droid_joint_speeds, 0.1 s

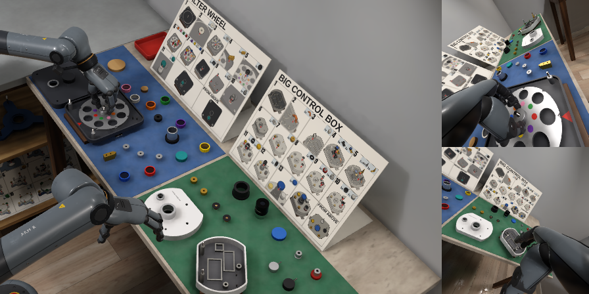R joints 72 121 -59 120 -77 60 -156, 465 -317 1073, 0 0 -100, 100 0 0, 96, tips 17 -13 122, 29 106 123, 6 107 125, -18 107 121. L joints 19 79 -16 119 88 -60 -9, 538 279 909, 0 0 -100, -71 71 0, 12, tips 18 -27 123, 25 -66 125, 6 -45 65, -14 -42 57. Torso joints 577. Base. Camera 291 -1117 2180, 30 64 -71, 93 -35 8

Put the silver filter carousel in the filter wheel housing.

[0.00, 0.00, 0.00, 0.00, 0.00, 0.00, 0.00, 0.00, 0.000, 0.000, 0.000, 0.000, 0.000, 0.000, 0.000, 0.000, 0.000, 0.000, 0.000, 0.000, 0.00, 0.00, 0.00, 0.00, 0.00, 0.00, 0.00, 0.87, -0.004, 0.058, 0.010, 0.005, -0.063, 0.012, 0.000, 0.000, 0.000, 0.000, 0.000, 0.000, 0.000, 0.000, 0.000, 0.00]
